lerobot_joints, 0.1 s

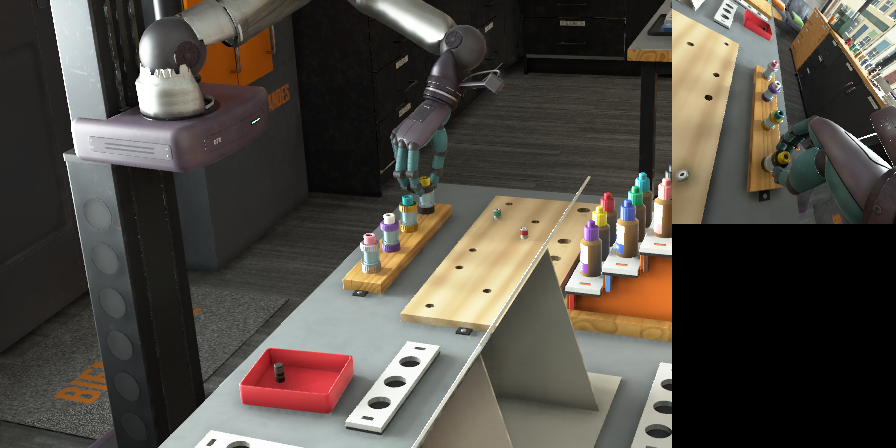R joints -64 76 -72 89 -143 -77 -77, 492 81 67, 0 0 -100, -39 -92 0, 22, tips 14 29 123, 24 66 125, 6 65 124, -10 40 63, -21 39 57. Torso joints 680. Base. Camera 1265 -1505 733, -48 79 -38, 87 49 -8
{"j1.pos": -64.1, "j2.pos": 75.7, "j3.pos": -71.6, "j4.pos": 89.3, "j5.pos": -143.0, "j6.pos": -77.4, "j7.pos": -77.2, "grip.pos": 23, "thumb_x.pos": 13.9, "thumb_y.pos": 29.0, "thumb_z.pos": 123.4, "index_x.pos": 23.6, "index_y.pos": 65.9, "index_z.pos": 124.7, "middle_x.pos": 6.5, "middle_y.pos": 65.4, "middle_z.pos": 123.7, "ring_x.pos": -9.8, "ring_y.pos": 40.5, "ring_z.pos": 63.1, "little_x.pos": -21.0, "little_y.pos": 39.4, "little_z.pos": 57.3, "t1.pos": 679.6, "forward.pos": 0.0, "left.pos": 0.0, "turn_left.pos": 0.0}

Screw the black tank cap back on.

{"j1.pos": -54.3, "j2.pos": 77.6, "j3.pos": -71.3, "j4.pos": 79.8, "j5.pos": -136.4, "j6.pos": -95.6, "j7.pos": -54.1, "grip.pos": 7, "thumb_x.pos": 17.0, "thumb_y.pos": 47.4, "thumb_z.pos": 118.4, "index_x.pos": 22.6, "index_y.pos": 56.5, "index_z.pos": 122.6, "middle_x.pos": 5.5, "middle_y.pos": 58.5, "middle_z.pos": 121.7, "ring_x.pos": -9.9, "ring_y.pos": 40.5, "ring_z.pos": 61.1, "little_x.pos": -20.4, "little_y.pos": 39.4, "little_z.pos": 55.7, "t1.pos": 679.8, "forward.pos": 0.1, "left.pos": 0.1, "turn_left.pos": 0.0}
